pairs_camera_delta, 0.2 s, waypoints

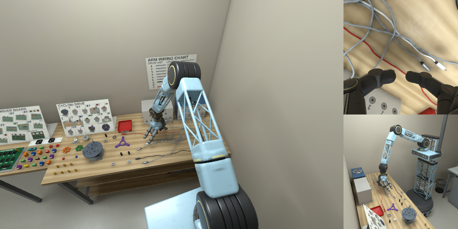R -113 145 1246, -2 63 78, -71 54 -45, 18, tips 0 -22 158, 30 124 157, 0 20 160, -30 123 159. Base. Camera 1075, 0 -70 -71

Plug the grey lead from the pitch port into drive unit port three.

position x=-12 y=+6 z=-6 rotation rx=-1.0 ry=-7.0 rz=-6.4 grip=-1 thumb thumb_x=+0 thumb_y=+0 thumb_z=+0 index index_x=+0 index_y=+1 index_z=+0 middle middle_x=+0 middle_y=+0 middle_z=+0 ring ring_x=+0 ring_y=+2 ring_z=-2 | base forward=+0 left=+0 turn_left=+0.0
